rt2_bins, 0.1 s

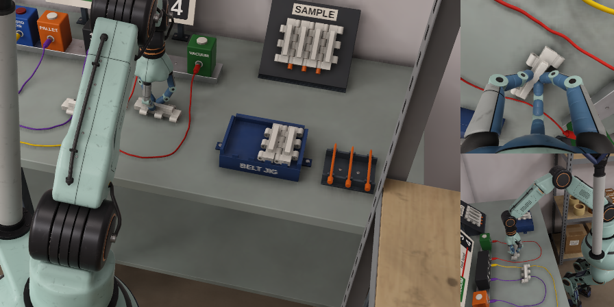R 320 452 29, -2 -2 -100, 74 68 -3, 10, tips 0 -15 146, 9 8 143, -9 8 143. Base. Camera -173 -670 1054, 39 60 -70, 86 -51 4

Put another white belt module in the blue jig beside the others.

0 128 128 128 128 128 128 255 128 128 128 129 128 129 127 128 129 128 128 128
